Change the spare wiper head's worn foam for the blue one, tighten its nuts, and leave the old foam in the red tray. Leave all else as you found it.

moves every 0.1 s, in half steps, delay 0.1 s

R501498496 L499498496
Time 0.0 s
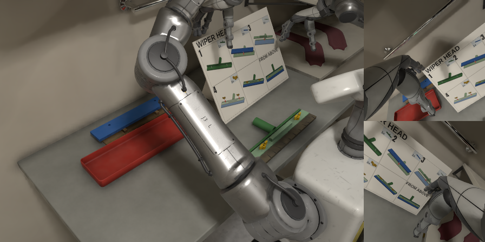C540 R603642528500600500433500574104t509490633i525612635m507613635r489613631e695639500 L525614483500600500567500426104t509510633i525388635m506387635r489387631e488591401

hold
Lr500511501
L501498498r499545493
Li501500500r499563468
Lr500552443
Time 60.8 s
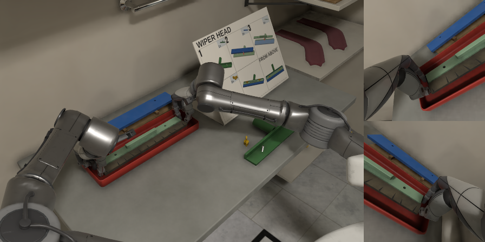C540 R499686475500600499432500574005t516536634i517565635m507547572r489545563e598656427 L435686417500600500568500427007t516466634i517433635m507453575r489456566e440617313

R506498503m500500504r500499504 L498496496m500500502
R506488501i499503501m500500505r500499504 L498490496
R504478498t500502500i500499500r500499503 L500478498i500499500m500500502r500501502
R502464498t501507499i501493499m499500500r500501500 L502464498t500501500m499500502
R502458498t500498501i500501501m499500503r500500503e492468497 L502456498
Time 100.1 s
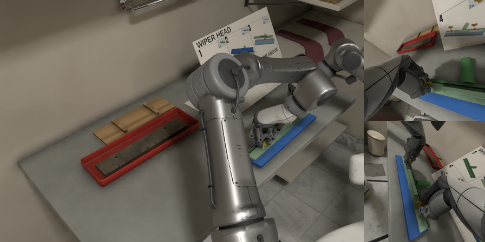C540 R596678473500600499400500494007t516536634i526560636m506558635r489546561e682665429 L561678437500600500599500489008t516464635i526441636m507439636r489455561e518598393

R498502498t501511497
Rt501511497
Rt501511496
Rt501511496i498491497
Rt501511496
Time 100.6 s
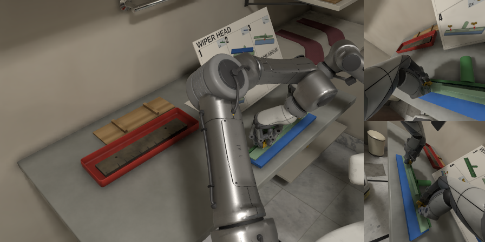C540 R596678472500600499400500494007t516536634i526560636m507558635r489546561e682666429 L561678437500600500599500489008t516464635i526441636m507439636r489455561e518599393

R498502498t501511497 L496502498
R498504498t501511497r500500499 L496504498
R498506498t501511497 L496506498
R498504498502502500500t501512497 L498506498500502500500
R498502498502514500500t501512497 L498504498500514500500
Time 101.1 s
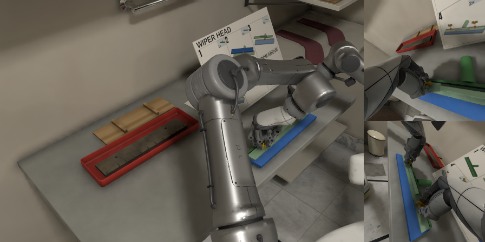C540 R596680473500600499400500494007t516536634i526560636m507558635r489546560e682666429 L561680437500600500599500489008t516464635i526441636m507439636r489455561e517599393

R500500498500528500500t501512497 L500500498500528500500
R500500498500546498500t501512496 L500500498500546500500t501489497m500505498r500499499
R500500498500560498500t501512496i498492497 L498500498500560500500t501490497m500504498
R500498498500568500500t501512496 L498498498500568500500t501490497
R498498498500566500500t501512496 L500500498500566500500t501488497i498507497
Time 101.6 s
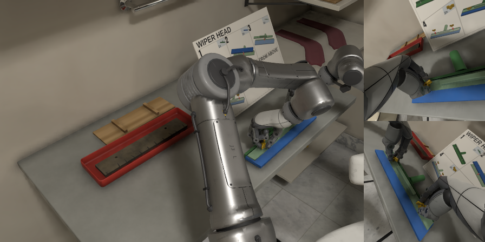C540 R596680473500600499405501530007t516536634i527559636m507559635r489546560e687667427 L561680437500600500589500454007t516464635i526441636m507440635r489454560e513597391

R498500498502554500500t501512496 L500500498502554500500t501487496i498508497m499504498
R498498498502540500500t501512496 L498498498500540498500t501487496m499505498
R498498498500522500500t501513497i498494498 L498498498500522498500t501489497m500504498
R498498498t501513497 Lt501491498i498507498
Rt501513497 Lt500491498m500503499
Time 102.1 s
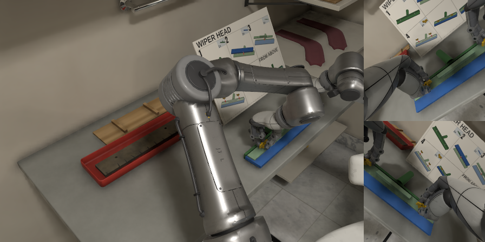C540 R596680473500600499422500563008t516535634i526559636m507558635r489546560e689667426 L561680437500600500566500425007t516464635i527440636m507440635r489454560e503596388

Lt501491497
Rt501509497i499494498m500497499 Lt500492498i498506498m500503499
Rt500503499i499498499m500499499 Lt500498499i499502499m500501499
R498500496500502500500t500499500i500501500m500501500 L500500498500498500500t500501500i500499500m501500500
R498498496500504500500 L500498498500496500500m500499500
Ri500501500m500501500 Lt500501500i500499500m500499500
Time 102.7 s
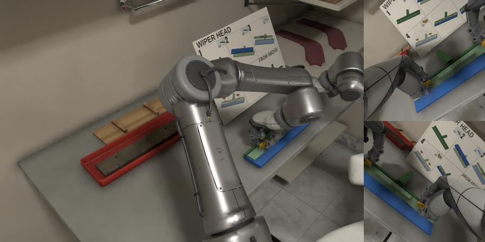C540 R596680473500600499423500564010t516534634i526561636m507560635r489546560e689667426 L561680437500600500567500426010t516465635i526439637m507438636r489454560e504596388

R498498498500504498500t500499500i500501500m500501500 L498498498500498500500t500501500i500499500m500499500
R498496498t500497500i500503500m500503500 L498498498500498500500t500503500i500497500m500497500
R498490498t499493500i500508500m500510500r500499503 L498488498t499505499i500493499m500493499r500501503
R500482498502498500500t499492500i499512500m500513500r500499506 L498478498500502500500t499507499i499488499m500490499r500502506
R498470496502496500500t499491500i499512500m500513500r500499507 L498468502500512500500t499509500i499488499m500490500r500503507
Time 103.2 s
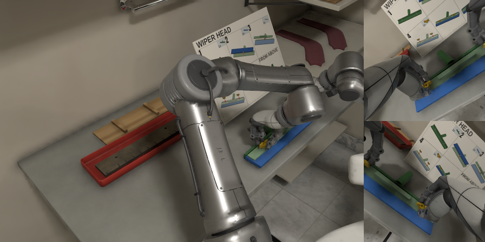C540 R596679473500600499424501565025t515527635i526568636m507569635r489545563e689666426 L561678437500600500568500426023t515470634i526432636m507431635r489455563e504595387

R495464489500494500500i500509500m500509500r500499506 L499468508500520500500t499508500i500490500m500491501r500502507
R487472471r500499505 L498476516500530500500t499504500i500495500e477496488
R478484454500496500500t500500499r500499504 L496488520500536500500t500501500r500500503
R473492441t500502500 L496496522502538498500
R470498437500496500500 L496498524502538498500
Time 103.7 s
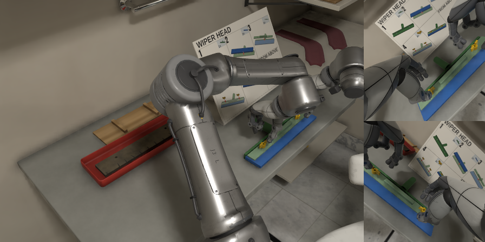C540 R592673465500600500421500562039t514523634i526577636m507578635r489544571e687663427 L561673442499600500546500411039t514477634i526422635m507422636r489457571e497595384

R473506441t500501500 L496498524500540500500
R478514452 L496496522500540500500
R489522471 L498498520500534498500
R495528487 L496500518502528498500
R498526496 L499500512502520498500
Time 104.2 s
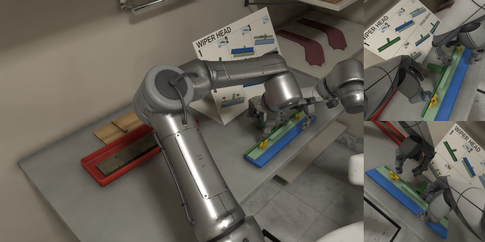C540 R588677455500600500421500561038t514524634i526577636m507578635r489544571e686665427 L560673447499600500518500402038t514477634i526422635m507422636r489457571e490599384

R498520498 L497500508500514498500
R500520498i500501500 L498504504500508498500
R500522498i500501500 L498508502
hold
Ri500502501 L500502498500500500500
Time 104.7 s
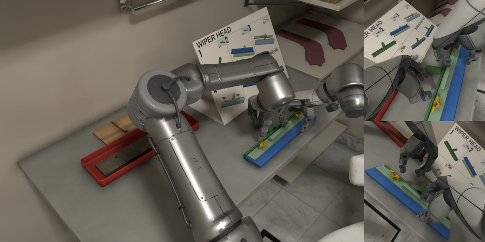C540 R587678455498600501421498561037t514524634i526576635m507577635r489544571e687667427 L560674449500600500509500400038t514477634i526422635m507422636r489457571e487602384

hold
Ri500503501
hold
hold
Ri500504501m500502501 L500500500
Ri500504502m501502502 L500500502
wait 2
Ri501505501
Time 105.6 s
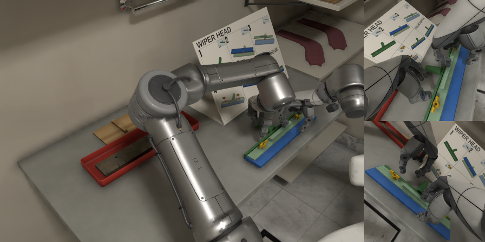C540 R587678455498600501421498561037t514524634i525576635m507577635r489544571e687667426 L560674449500600500509500400038t514477634i526422635m507422636r489457571e487602384

hold
L500502500
Rm500503502 L500508500
Ri501506501 L500514500
L498518500
L498516500
Rm499503502 L498512500
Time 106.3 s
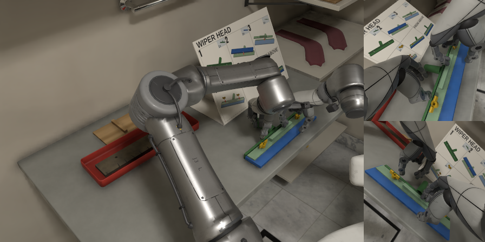C540 R587678455498600501421498561037t514524634i526577635m507577635r489544571e687667426 L560677449500600500509500400038t514477634i526422635m507422636r489457571e487604385

L502506498
Ri501507502 L510502499
L516500496
L521498490
Ri501507501 L524500480
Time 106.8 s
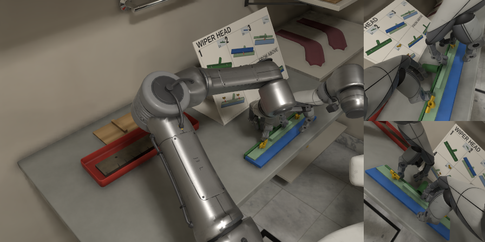C540 R587678455498600501421498561037t514524634i525577636m507577635r489544571e687667426 L562679449500600500509500400038t514476634i526422635m507422636r489457571e489604386

L523500472e518486500
L513500467
Ri501508501 L501500468
L487500473t499504501
L474500479
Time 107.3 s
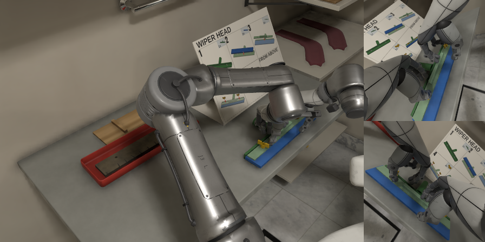C540 R587678455498600501420498561038t514524634i525577635m506578635r489544571e687668427 L566679442500600501509501400035t515474634i526422635m507422636r489457571e490601385

L467500489t499505501
Ri502507501m500503501 L462502502
L463502513t499504500
Ri502507501 L468500523
Rm500502502 L479500530
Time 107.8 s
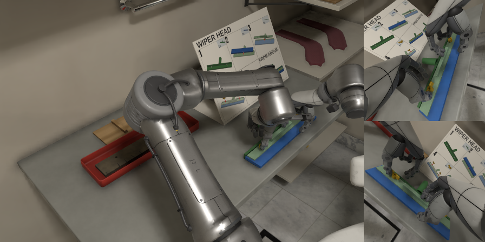C540 R588678455498600501420498561038t514524634i526578635m507578635r489544571e687668426 L558679441500600500509500400041t514480635i526422635m507422636r489457571e484602382

L491500533t501497500
L503500530t501495499
L516500524t501493499
Ri501507501 L527500515t501492499
Rm501503502 L536498505t501492499
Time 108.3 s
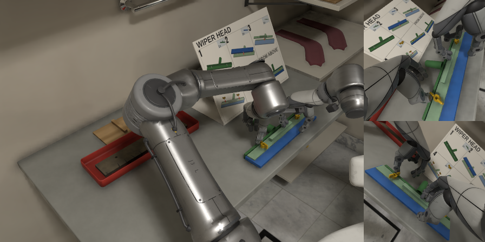C540 R587678455498600501421498561038t514524634i526578635m507578635r489544571e687668427 L557679448500600500509500400043t513482634i526422635m507422636r489457571e485604384

L537498493t501492499
L534500481
L527500472
Ri500507501 L515500467t500502501
L501500468t499504501
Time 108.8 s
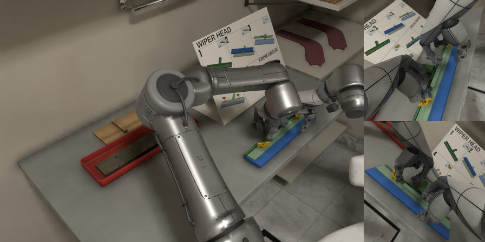C540 R587678455498600501421498561038t514524634i526578635m507578635r489544571e687667427 L566679445500600500509500400032t515470633i526422635m507422636r489457571e491602386

L487502473t499506501
Ri499507502 L474502479t499507501e479492484
L467500489t499508501
Ri499506501 L464500501t499507501
L463500511t499507501
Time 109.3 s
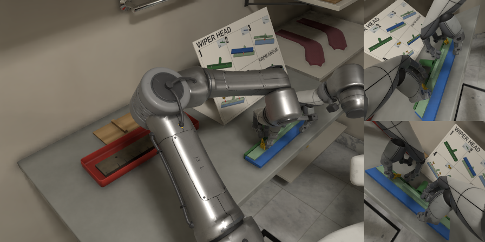C540 R588678455498600501420497561039t514524634i526579636m507578636r489544571e687667426 L562679440500600501509501400035t515473634i526422635m507422636r489457571e487601383

L466500521
Ri500505501 L475500530
Rm500502502 L489502533t500497500
Ri500504501 L503500532t501495500
L516500524t501493500
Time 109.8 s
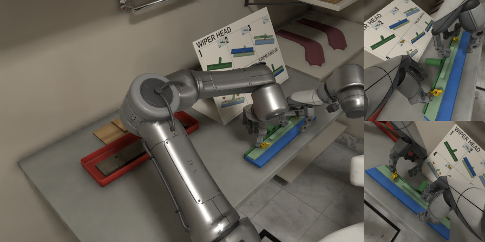C540 R587678455498600501420497561038t514524634i525579636m507578635r489544571e687667426 L556679446500600500509500400045t513483635i526422635m507422636r489457571e484604383

Ri501504501 L527500515t501491499
L534500505t502491499
L539500494t501492499
L536500483t501495499
Rm500504501 L529500473
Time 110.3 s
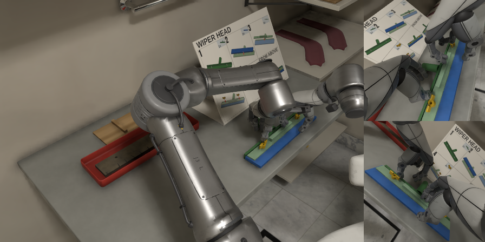C540 R587678455498600501421498561037t514524634i525578636m507577635r489544571e687667427 L562679448500600500509500400035t515473634i526422635m507422636r489457571e489604386

L515500469t500502500
L501500468t499504501
L494500475t499506501
Ri501503500 L495500485t499507501
Lt499507501
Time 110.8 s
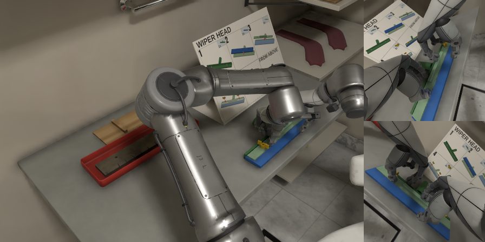C540 R587678455498600501421497561038t514524634i525579636m507578635r489544571e687667426 L565679442500600501509501400032t515471633i526422635m507422636r489457571e490602385

Lt499507501
Ri501502501 Lt499506501
Rm500503502 Lt499505500
L494500497t499504500
L485500493
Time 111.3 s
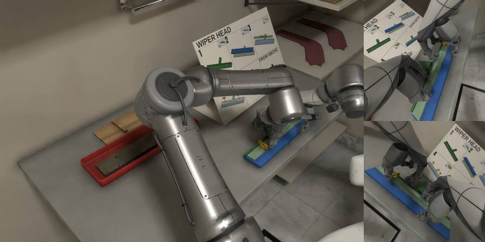C540 R587678455498600501421498561038t514524634i526579635m507578635r489544571e687667426 L565679441500600500509500400039t514477634i526422636m507422636r489457571e490601385

Ri501501501 L473500491
L464500497
Rm499503502 L461500504e473502483
Ri501501501 L466500517t500501500
L473498526t500499500
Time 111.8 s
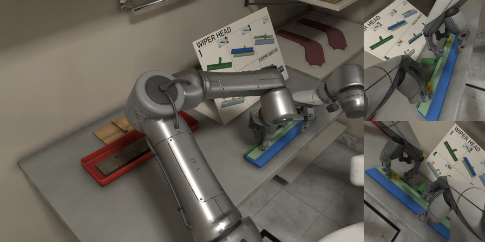C540 R587678455498600501421497561038t514524634i526579635m507578635r489544571e687668426 L559679440500600500509500400042t514480634i526422636m507422636r489457571e485602382

L483500531t501497500
Ri501500501m500503502 L495500532t501495500
L511500527t501493500
L524500520t501492500
L531500509t501492499
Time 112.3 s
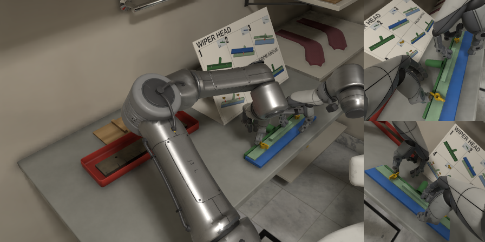C540 R587678455498600501421497561037t514524634i526578636m506577636r489544571e687667426 L557679448500600500509500400042t513481635i526422636m507422636r489457571e486604384

Rm500504502 L536500499t501493499
L535500487t501495499
L532500479
L521500470t500501500
Rm500505501 L509500467t499503500
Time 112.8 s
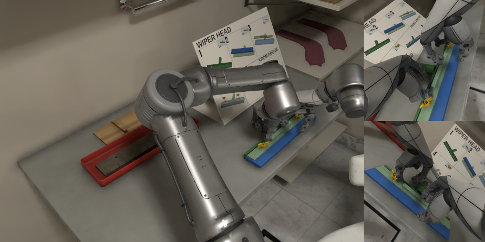C540 R587678455498600501421497561037t514524634i526578636m507577636r489544571e687667427 L565679446500600500509500400032t515470633i526422636m507422636r489457571e491603386

L495500469t499505501
L482500474t499507501
Rm501504501 L471500483t499508501
L465500493t499508501
Ri500500499 L461500506t499507501
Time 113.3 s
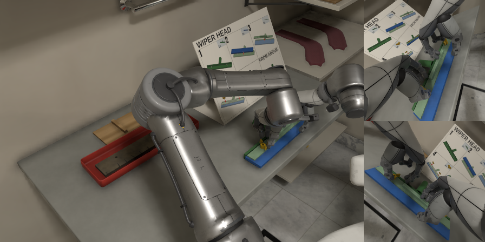C540 R587678455497600501421497561038t514524634i526578636m507579635r489544571e687668426 L563679440500600501509501400035t515473634i526422636m507422636r489457571e488601384

Rm500503501 L462502517
L469502525e486506495
Rm500502502 L481500530
Ri500499501 L497498532t501497500
L509500529t501494499
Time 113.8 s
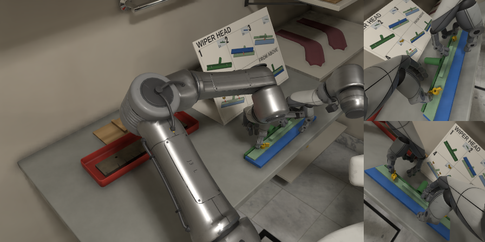C540 R587678455498600501421498561038t514524634i526578635m507579635r489544571e687668426 L556680444500600500509500400045t513483635i526422636m507422636r489457571e483603382

L522500520t501493499
Ri499499501 L531500511t501492499
Rm501502502 L536500499t501492499
L537500489t501493499
Ri500500501m501503502 L532500477t501497500
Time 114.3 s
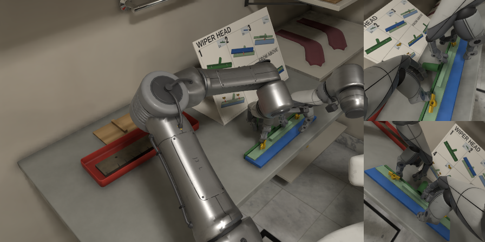C540 R587678455498600501421498561038t514524634i525577635m507578635r489544571e687667427 L561680449500600500509500400038t514476634i526422636m507422636r489457571e488604386

L523500470
L509500467t500502501
L497500470t499504501
L482500474t499506501
Rm500502502 L474500481t499507501
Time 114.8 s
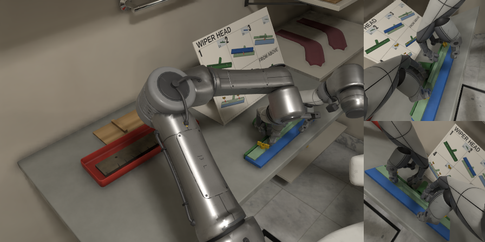C540 R587678455498600501421497561038t514524634i526578636m507578636r489544571e687667427 L566680442500600501509501400032t515470633i526422636m507422636r489457571e491602386

L465500493t499508501
L461500504t499508501
L462500517
L469500525
Ri500500499 L483502531
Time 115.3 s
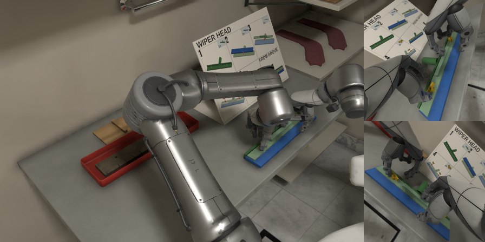C540 R587678455498600502421497561038t514524634i525578636m507578636r489544571e687667426 L557680442500600500509500400043t513481635i526422636m507422636r489457571e483603382

Rm500502501 L495502532t501497500
L509500529t501495499
Rm500502502 L520498522t501493499
L525498512t501492499e527498515
Ri501500501 L524498506t501492499
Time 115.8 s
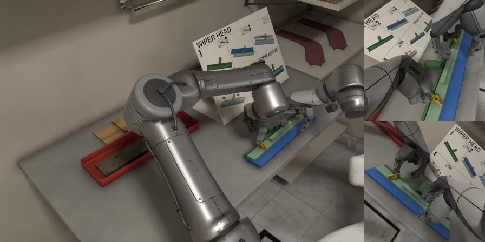C540 R587678455498600502421498561038t514524634i525577635m507578635r489544571e687667427 L558680448500600500509500400044t513482634i526422636m507422636r489457571e485605384

L520500502t501493499
L516500500t501495499
hold
Lt500499500
Lt500501501
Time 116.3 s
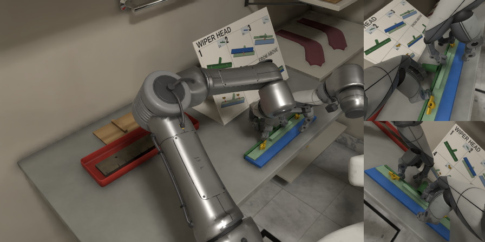C540 R587678455498600502421498561037t514524634i526577635m507578635r489544571e687667427 L562680449500600500509500400034t515472633i526422636m507422636r489457571e489604386

Rm500502502 Lt499503501
L500500498t499504501
Ri501501501 L496498500t499505501
R502518498 L492494499t499506501
R502510498 L492484499t499506501
R502498498496498496500 L498476498500498500500
R502480502496496496500 L508470497500490500500t500500499
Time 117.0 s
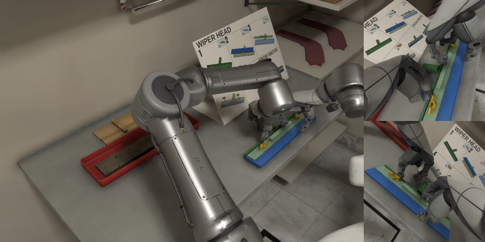C540 R587678455499600501420498561038t514524634i526578636m507578636r489544571e687667427 L561678449500600500509500400039t514477635i526422636m507422636r489457571e488603385

R501466512496490498500i499500500 L519470494500482500500t500499500
R498468526498478500500i499499499m500499499 L533480491500472500500t500499500
R496482540500468500500 L539492490500464500500
R497494548500464500500 L543498490500462502500
R497498550502464500500m500499499 L541500488500460502500
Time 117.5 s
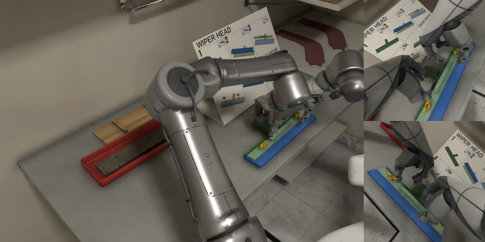C540 R587673460500600499412500548038t514524634i526577635m507579636r489544571e685663428 L567673448500600500528500404038t514477634i526422636m507422636r489457571e498599387

R495498548502464500500 L541500488502460500500
R496498544502464500500 L537504489502464500500
R496498538500468500500 L529516491500472500500
R497498532500476500500 L521530494500482500500
R496500524502482500500 L511532495500490500500
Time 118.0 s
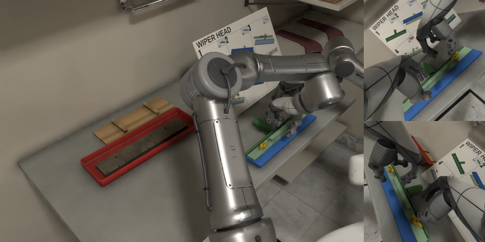C540 R587673473500600499402500518037t514524634i526577635m507577635r489544571e678662431 L577675446500600500557500418038t514477634i526422636m507422636r489457571e515597391

R499504514502488500500 L502528496e513512509
R499504506 L498520496
R498506502 L498522496
R498506502
L498522496
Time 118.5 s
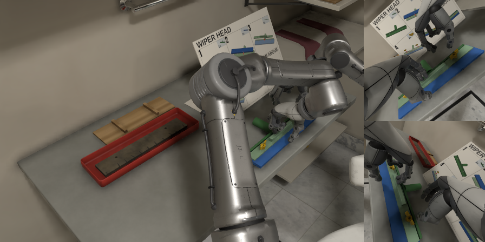C540 R587674476500600499400500509037t514524634i526577635m507577635r489544571e675663432 L578678446499600502561502421038t514477634i526423635m507423635r489457571e519598393

hold
Li500499501
hold
hold
Lm500498502
R498500500
Li500498502
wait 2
R500500500 Lm500498502
R500506500
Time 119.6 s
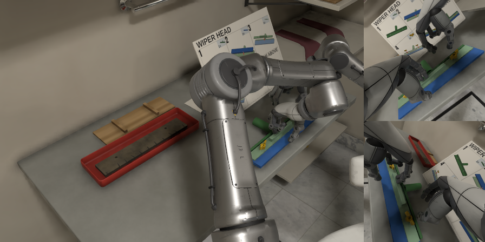C540 R587674477500600500400500509037t514524634i526577635m507577635r489544571e675663432 L578678446499600503561503421038t514477634i525423636m507423635r489457571e519598393

R500512500
R500516500
R500516500
R498514500 Lm501497501
R498510500 Li501497500
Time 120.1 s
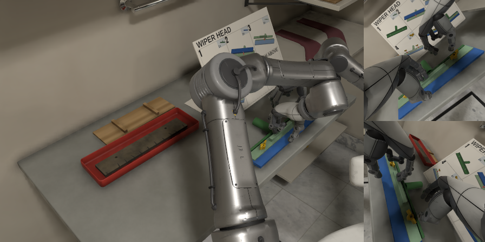C540 R587678477500600500400500509037t514524634i526577635m507577635r489544571e676665432 L578678446499600503561503421038t514477634i525423636m507423635r489457571e519598392

R504506500
R514502501
R522500500 Lm500497502
R525500494 Li500497501
R523500486
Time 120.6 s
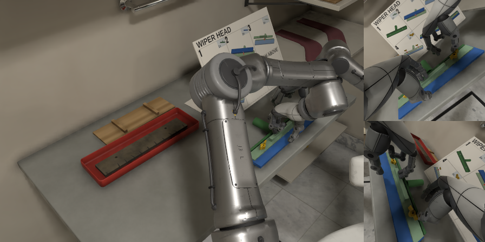C540 R589679477500600500400500509035t515526634i526577635m507577635r489544571e678666431 L578678446499600503561503421038t514477634i526423635m507423635r489457571e519598393

R520500478t499496501
R507500469
R495500465t499495501 Lm500497503
R481500466
R473500471
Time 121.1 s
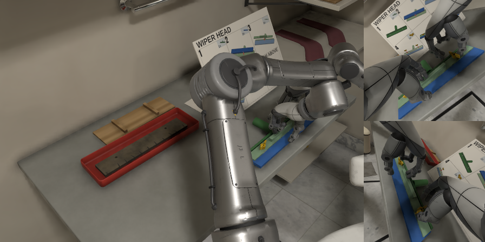C540 R592679470500600500400500509040t514521635i526577635m507577635r489544571e683667429 L578678446499600503561503421038t514477634i526423635m507422635r489457571e519598393

R468500481t500502499 Lm500496503
R465498493t501504499
R467498507t501506499
R474500520t501508499 Li500497502
R487500529t501508499 L498522498
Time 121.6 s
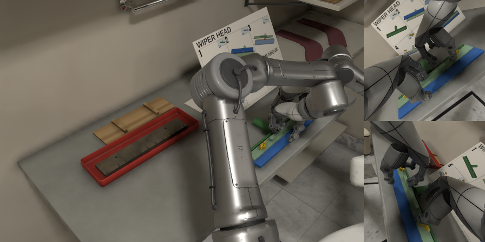C540 R585679468500600499400500509042t513519634i526577635m507577635r489544571e677667431 L578678446499600503561503421038t514477634i526422635m507422635r489457571e519598393

R497500534t501508499
R509500535
R519502532 Li500497500
R528502523
R531502513t499497501 Li501496500
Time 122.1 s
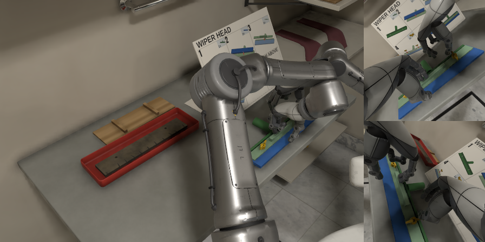C540 R586679476500600499400500509032t515529633i526577635m507577635r489544571e676666432 L578678446499600503561503421038t514477634i525423636m507423636r489457571e519598393

R530500499t499494501
R527500487t499492502
R518500476t498492501
R507500469t499492501
R495500465t499493501
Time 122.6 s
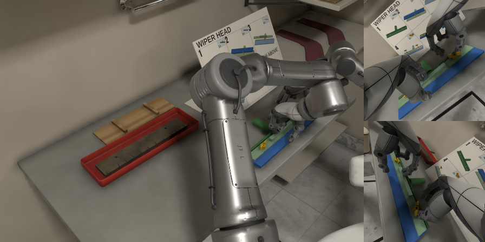C540 R593679474500600500400500509036t515526634i526577635m507577635r489544571e682667429 L578678446499600503561503421038t514477634i526423635m507423635r489457571e519598393

R483500464 Lm501495503
R473500471
R468500481t500502500 Li501496501
R467500493t501504499
R467500505t501506499 Lm500495503
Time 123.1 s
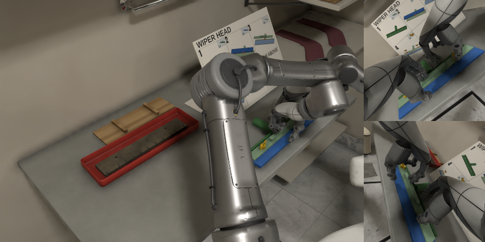C540 R589679468500600500400500509044t513517635i526577635m507577635r489544571e681667429 L578678446498600503561503421038t514477634i526423635m507423635r489457571e519598393

R474500518t501508499 Li500496501
R483500527t502509499
R495500534t501509499
R507500535
R519500532t500503500
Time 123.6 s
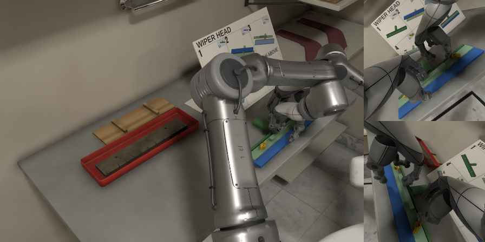C540 R584679473500600499400500509035t515527634i526577635m507577635r489544571e675667432 L578678446499600503561503421038t514477634i526422635m507422635r489457571e520598393

R528500525 Lm501495503
R531500513t499497500
R532502501t499495501
R527502487t499493501 Lm500494503
R520502478t498491501
